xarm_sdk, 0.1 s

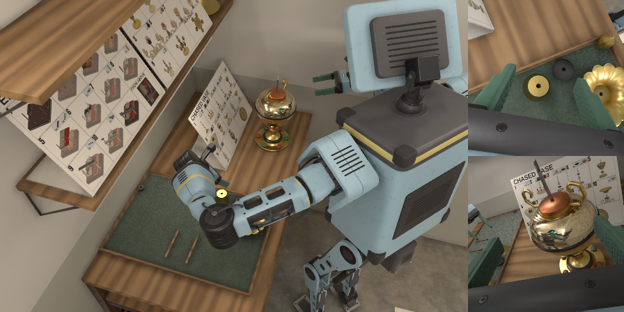R 462 -96 324, 53 81 -25, 79 -58 -20, 110. L 373 410 161, 7 -60 -80, -99 -11 0, 71. Base. Camera -439 818 1274, 58 -34 -74, -51 -86 -1
right.set_servo_cartesian([462.2, -95.6, 324.4, -142.2, -71.2, 17.6])
right.set_gripper_position(847)
left.set_servo_cartesian([372.6, 409.7, 161.2, 179.9, -36.9, -83.5])
left.set_gripper_position(545)
base.move(0.0, 0.0, 0.0)

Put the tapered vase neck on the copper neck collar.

right.set_servo_cartesian([462.2, -95.5, 324.4, -142.2, -71.2, 17.7])
left.set_servo_cartesian([369.3, 445.1, 132.5, 180.0, -37.0, -83.7])
left.set_gripper_position(508)
base.move(0.0, -0.1, 0.0)
